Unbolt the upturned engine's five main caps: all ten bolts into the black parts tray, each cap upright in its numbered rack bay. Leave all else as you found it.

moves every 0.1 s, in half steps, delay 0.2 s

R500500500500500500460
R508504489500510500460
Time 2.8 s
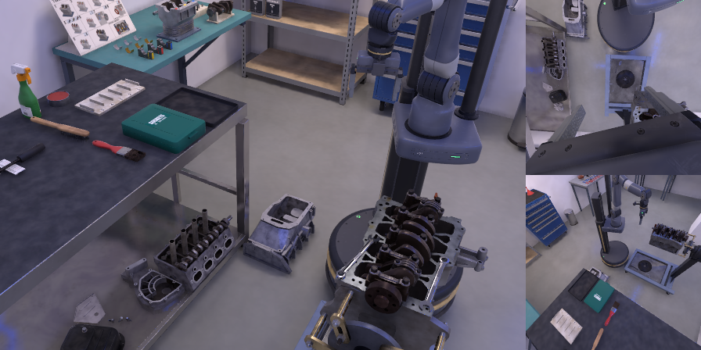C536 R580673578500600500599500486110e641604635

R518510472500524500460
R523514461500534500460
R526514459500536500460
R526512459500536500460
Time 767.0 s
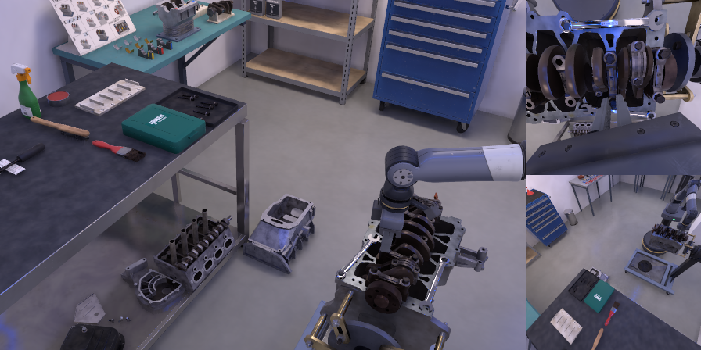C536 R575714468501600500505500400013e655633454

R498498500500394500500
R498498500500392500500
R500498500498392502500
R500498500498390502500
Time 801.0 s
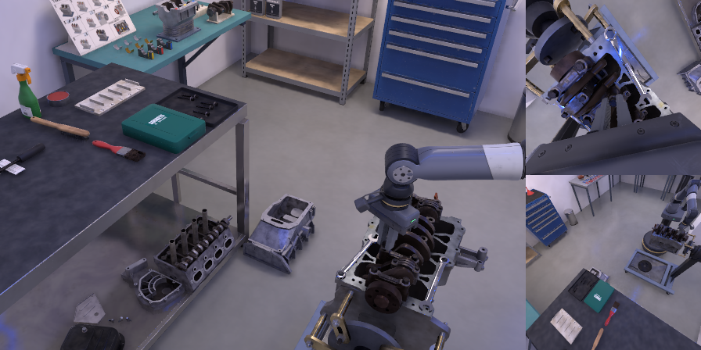C536 R575713468501600500440500580013e655633454

hold
R502500502500454502500
R500500502500410502500
R502500502500394500500
R502500502500390500500
R502500502500390500500
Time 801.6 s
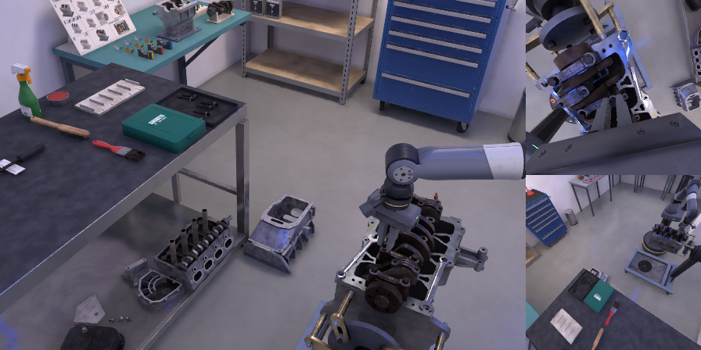C536 R575713468500600500408500539013e655632454

R500500502500390500500
R500498502500392500500
R500498502500392500500
R500498502500392500500
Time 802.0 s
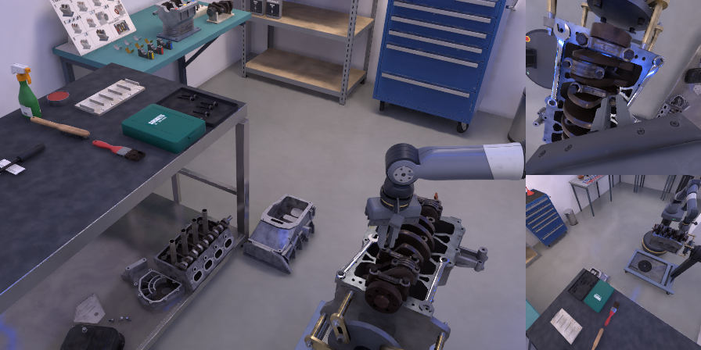C536 R575712468500600500405500470013e655632454

R500500502500392500500
R500500502500390500500
R500500502500392500500
R500500502500390500500
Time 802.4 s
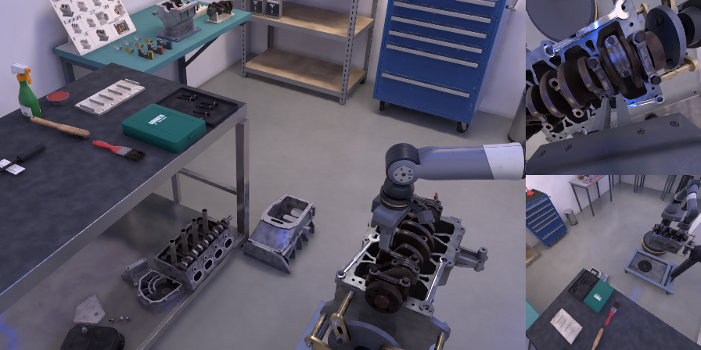C536 R575712468500600500455500411013e656632454

R500500502500392500500
R500500502500390500500
R500498502500390500500
R500498502500390500500
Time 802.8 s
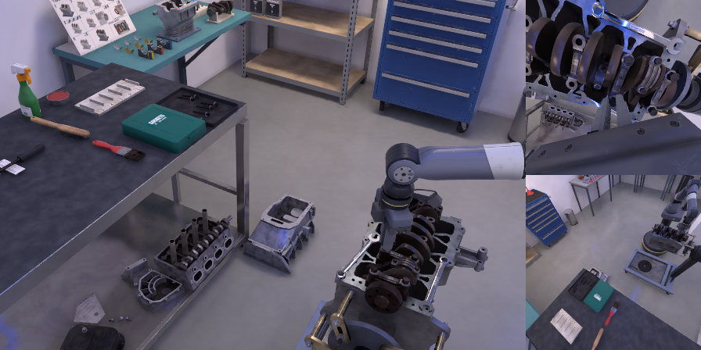C536 R575712468500600500533500406013e656632454

R500498500500392500500
R500498500500392500500
R500498500498390500500
R500498500498392500500
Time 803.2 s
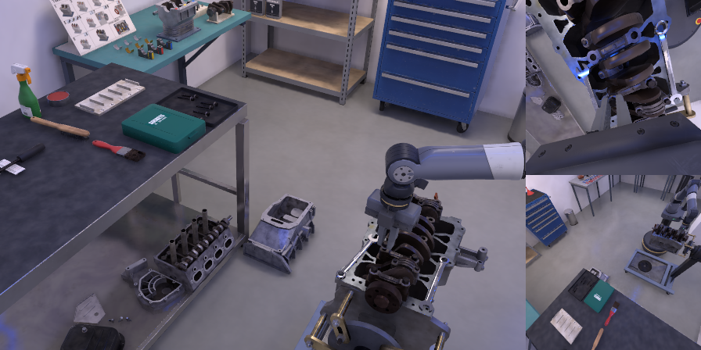C536 R575712468500600501591500460013e656632454

R500498500500390500500
R500498500500390502500
R500500500500390500500
R500500500500392500500
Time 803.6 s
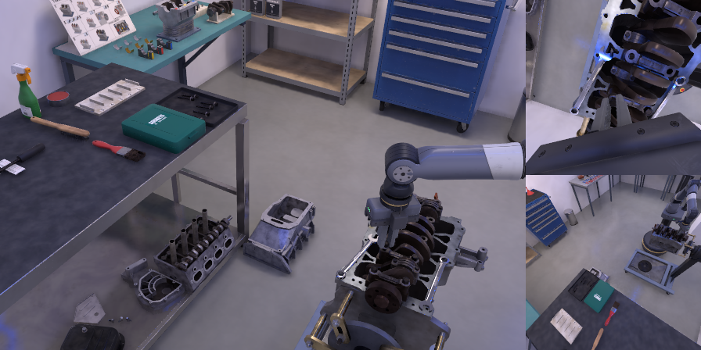C536 R575712468500600500588499547013e655632454

R502500500498400502500
R502500500498436502500
R502500500500476500500
hold
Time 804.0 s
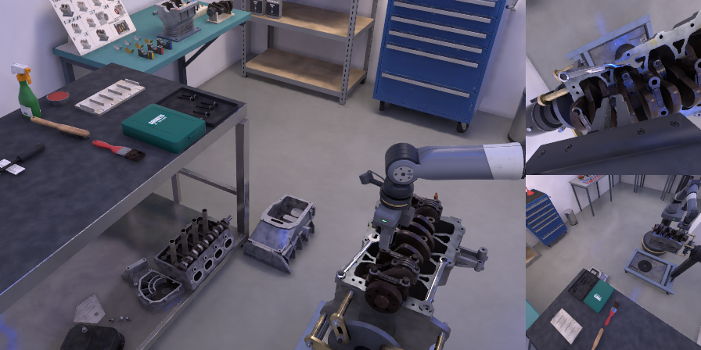C536 R575712468500600500542500591013e656632454

hold
R502500500500502500515
R502500500500502500509
R502500500500500500500
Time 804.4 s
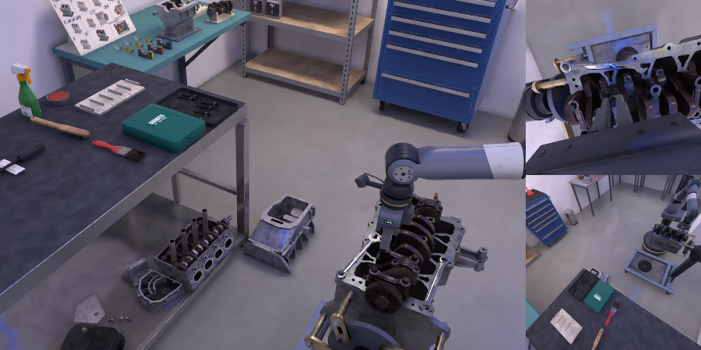C536 R575712468500600500538500592013e655632454

hold
R502496500500508500500
R502496502500544500500
R504498501500584502500
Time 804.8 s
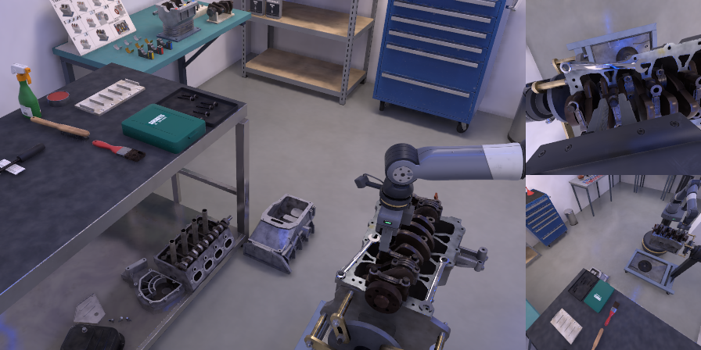C536 R575713468501600500539500592022e655633454

R504498501500604502500
R504498501500608500500
R502498500500608500500
R502498500500608500500
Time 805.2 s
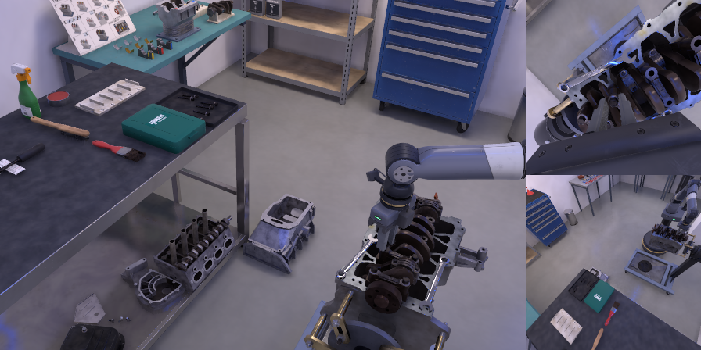C536 R575712468500600500585500553022e656632454

R504498501500606500500
R504498501500606500500
R504498501500610500500
R502498500500610500500
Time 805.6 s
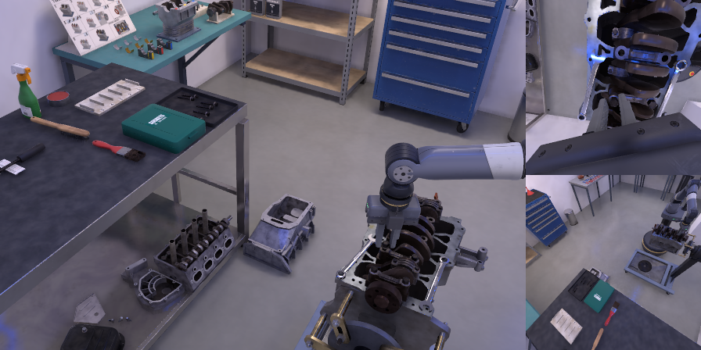C536 R575712468500600500597500476022e656632454

R502498502500608500500
R502498502500606500500
R502498500500606500500
R502500500500608500500
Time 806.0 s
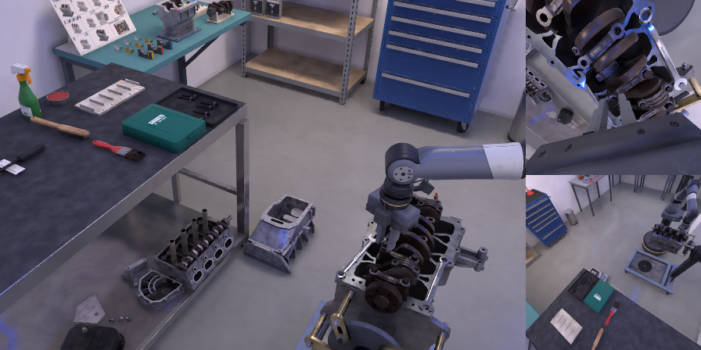C536 R575712468500600500540500408022e655632455

R502500500500608500500
R502498500500606500500
R504496501500606500500
R504498501500608500500
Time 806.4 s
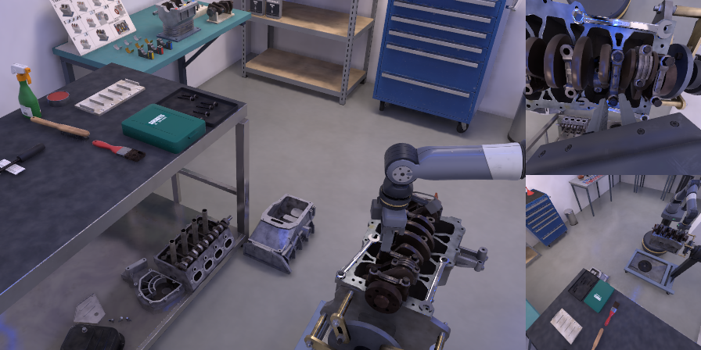C536 R575713468500600500471500404022e655633455

R504498501500610500500
R502498500502608500500
R502496500502606500500
R502496498500608502500
